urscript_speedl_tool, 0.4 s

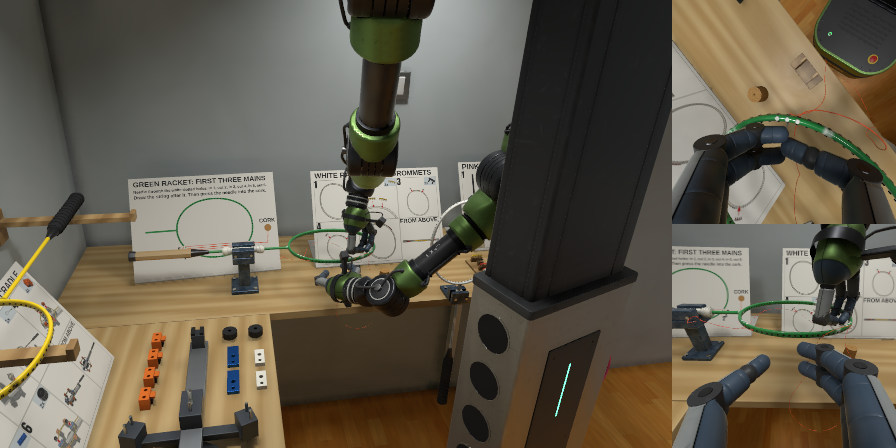R 19 651 1122, -19 24 95, 97 -10 22, 29, tips 0 -24 145, 12 22 146, -12 22 146. L 96 666 1267, 21 97 15, -54 24 -81, 0, tips 0 6 128, 12 -4 130, -12 -5 130. Base. Camera 1561, 1 42 91, 100 -3 0

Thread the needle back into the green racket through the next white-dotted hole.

speedl(in_tool([0.000, 0.000, 0.000, 0.00, 0.00, 0.00]), a=5) # right
rq_move(197) # right
set_thumb([0.000, 0.000, 0.000]) # right
set_index([0.000, 0.000, 0.000]) # right
set_middle([0.000, 0.000, 0.000]) # right
speedl(in_tool([-0.002, 0.000, -0.001, 0.00, 0.00, 0.00]), a=5) # left
rq_move(255) # left
set_thumb([0.000, 0.000, 0.000]) # left
set_index([0.000, 0.000, 0.000]) # left
set_middle([0.000, 0.000, 0.000]) # left
set_base([0.000, 0.000, 0.000])
